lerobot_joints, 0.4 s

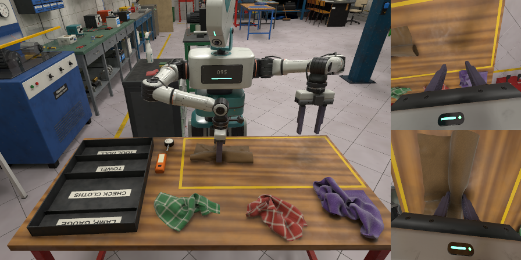R joints 93 17 -100 98 -88 80 -4, 420 -23 834, 0 0 -100, 99 -10 0, 35. L joints 112 63 -94 103 -82 96 -139, 467 330 1002, 14 0 -99, -1 100 0, 60. Torso joints 306. Base. Camera 1299 -106 1535, -85 -2 -53, -1 100 -2
{"right_j1.pos": 93.0, "right_j2.pos": 16.8, "right_j3.pos": -100.3, "right_j4.pos": 97.7, "right_j5.pos": -88.2, "right_j6.pos": 80.3, "right_j7.pos": -3.6, "right_grip.pos": 28, "left_j1.pos": 112.0, "left_j2.pos": 62.5, "left_j3.pos": -94.4, "left_j4.pos": 102.8, "left_j5.pos": -82.0, "left_j6.pos": 96.5, "left_j7.pos": -139.2, "left_grip.pos": 47, "t1.pos": 306.5, "forward.pos": 0.0, "left.pos": 0.0, "turn_left.pos": 0.0}

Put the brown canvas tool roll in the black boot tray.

{"right_j1.pos": 93.9, "right_j2.pos": 17.0, "right_j3.pos": -99.6, "right_j4.pos": 98.3, "right_j5.pos": -87.2, "right_j6.pos": 81.1, "right_j7.pos": -3.5, "right_grip.pos": 20, "left_j1.pos": 112.0, "left_j2.pos": 62.5, "left_j3.pos": -94.5, "left_j4.pos": 102.8, "left_j5.pos": -82.0, "left_j6.pos": 96.5, "left_j7.pos": -139.2, "left_grip.pos": 47, "t1.pos": 306.5, "forward.pos": 0.0, "left.pos": 0.0, "turn_left.pos": 0.0}
